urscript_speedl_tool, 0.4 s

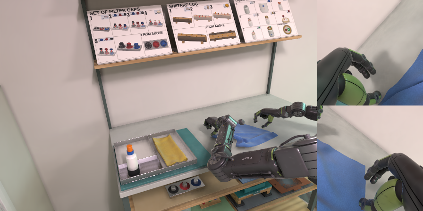R 558 652 1074, -35 91 23, -56 -40 73, 34, tips 14 20 125, 24 70 125, 6 70 125, -10 40 66, -21 39 59. L 259 665 1054, -22 92 34, 17 38 -91, 32, tips 15 -23 125, 24 -70 125, 6 -70 125, -10 -40 66, -21 -39 60. Base. Camera 699, -4 41 91, 100 9 0

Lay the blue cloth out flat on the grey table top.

speedl(in_tool([0.014, 0.142, 0.049, 0.00, -0.13, 0.04]), a=5) # right
rq_move(172) # right
set_thumb([0.002, 0.003, -0.001]) # right
set_index([0.000, 0.000, 0.000]) # right
set_middle([0.000, 0.000, 0.000]) # right
set_ring([0.000, 0.000, 0.000]) # right
set_little([0.000, 0.000, 0.000]) # right
speedl(in_tool([-0.006, 0.005, -0.011, 0.04, 0.14, 0.06]), a=5) # left
rq_move(172) # left
set_thumb([0.000, 0.000, 0.000]) # left
set_index([0.000, 0.000, 0.000]) # left
set_middle([0.000, 0.000, 0.000]) # left
set_ring([0.000, 0.000, 0.000]) # left
set_little([0.000, 0.000, 0.000]) # left
set_base([0.000, 0.000, 0.000])
